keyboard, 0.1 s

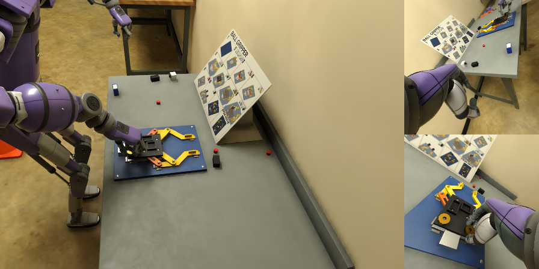R -167 683 589, 1 100 0, 100 -1 7, 19, tips 12 27 125, 25 62 126, 6 60 124, -10 43 56. L -324 618 1243, -1 100 -1, -83 -1 55, 17, tips 17 -25 107, 17 -69 108, 6 -44 74, -10 -40 66. Base. Camera 1575, 7 70 71, 100 -10 0

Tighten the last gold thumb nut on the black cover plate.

R> q2 thumb 1 -2 0 index 0 2 -1 middle 0 2 0
